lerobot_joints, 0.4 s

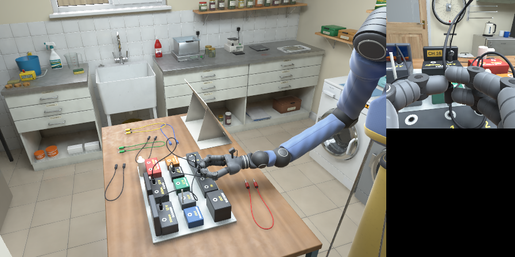R joints -36 15 16 116 24 -8 114, 497 -644 109, 85 -53 -8, -53 -85 -3, 0, tips 0 -15 160, 15 2 160, -15 12 161. Torso joints 943. Base. Camera 1113 112 871, -53 -69 -50, -78 62 -3
{"j1.pos": -36.4, "j2.pos": 15.5, "j3.pos": 15.8, "j4.pos": 116.3, "j5.pos": 24.0, "j6.pos": -7.5, "j7.pos": 114.4, "grip.pos": 0, "thumb_x.pos": 0.0, "thumb_y.pos": -14.7, "thumb_z.pos": 159.9, "index_x.pos": 15.2, "index_y.pos": 2.2, "index_z.pos": 159.7, "middle_x.pos": -15.2, "middle_y.pos": 12.2, "middle_z.pos": 160.9, "t1.pos": 942.6, "forward.pos": 0.0, "left.pos": 0.0, "turn_left.pos": 0.0}

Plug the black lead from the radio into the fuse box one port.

{"j1.pos": -34.7, "j2.pos": 14.7, "j3.pos": 15.8, "j4.pos": 115.1, "j5.pos": 23.1, "j6.pos": -7.7, "j7.pos": 118.4, "grip.pos": 0, "thumb_x.pos": 0.0, "thumb_y.pos": -6.4, "thumb_z.pos": 155.4, "index_x.pos": 15.2, "index_y.pos": -2.2, "index_z.pos": 157.0, "middle_x.pos": -15.2, "middle_y.pos": 4.2, "middle_z.pos": 156.8, "t1.pos": 942.6, "forward.pos": 0.0, "left.pos": 0.0, "turn_left.pos": 0.0}
